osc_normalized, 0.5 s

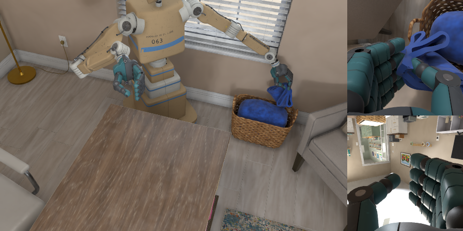R 685 -425 1143, 98 -18 -13, 18 98 0, 17, tips 0 -23 180, 43 20 184, 14 20 184, -14 20 184, -43 20 184. L 495 807 522, 57 32 -76, -46 -64 -61, 3, tips 0 19 179, 43 -11 183, 14 -11 183, -14 -11 183, -43 -10 183. Camera 1728 -751 2145, -61 31 -73, 45 89 0

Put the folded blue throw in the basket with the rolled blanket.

[0.000, 0.000, 0.000, 0.000, 0.000, 0.000, 0.78, 0.000, 0.000, 0.000, 0.000, 0.000, 0.000, 0.000, 0.000, 0.000, 0.000, 0.000, 0.000, 0.000, 0.000, 0.000, -0.070, -0.104, -0.217, 0.047, -0.023, 0.057, 0.99, 0.000, 0.000, 0.000, 0.000, 0.000, 0.000, 0.000, 0.000, 0.000, 0.000, 0.000, 0.000, 0.000, 0.000, 0.000]
